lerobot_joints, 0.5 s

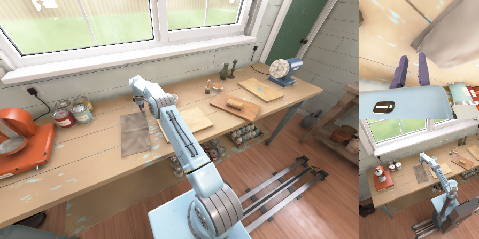R joints -2 68 9 38 -28 84 -67, 781 77 921, 6 8 -100, -76 65 1, 23. Torso joints 535. Base. Camera 14 149 1526, 64 -31 -70, -43 -90 0
{"j1.pos": -2.3, "j2.pos": 68.1, "j3.pos": 9.0, "j4.pos": 38.0, "j5.pos": -28.4, "j6.pos": 83.5, "j7.pos": -66.9, "grip.pos": 33, "t1.pos": 534.9, "forward.pos": 0.0, "left.pos": 0.0, "turn_left.pos": 0.0}

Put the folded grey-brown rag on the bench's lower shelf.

{"j1.pos": -3.0, "j2.pos": 64.2, "j3.pos": 9.0, "j4.pos": 41.3, "j5.pos": -28.4, "j6.pos": 84.2, "j7.pos": -66.1, "grip.pos": 55, "t1.pos": 534.9, "forward.pos": 0.0, "left.pos": 0.1, "turn_left.pos": 0.0}
